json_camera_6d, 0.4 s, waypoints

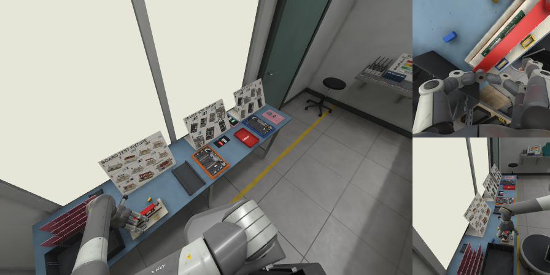R -440 475 853, 2 65 76, 98 13 -13, 19, tips 0 -22 157, 30 95 176, 0 20 159, -30 95 176. Base. Camera 1062, 0 -65 -76
{"arm": {"position": [-0.440, 0.475, 0.853], "rotation": [0.182, -0.746, 0.641, 0.983, 0.125, -0.134], "gripper": 0.019, "thumb": [0.000, -0.022, 0.157], "index": [0.030, 0.095, 0.176], "middle": [0.000, 0.020, 0.159], "ring": [-0.030, 0.095, 0.176]}, "base": [0.000, 0.000, 0.000]}

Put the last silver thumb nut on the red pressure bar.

{"arm": {"position": [-0.440, 0.481, 0.859], "rotation": [0.182, -0.746, 0.641, 0.983, 0.125, -0.134], "gripper": 0.004, "thumb": [0.000, -0.008, 0.149], "index": [0.030, 0.095, 0.176], "middle": [0.000, -0.005, 0.145], "ring": [-0.030, 0.094, 0.177]}, "base": [0.000, 0.000, 0.001]}
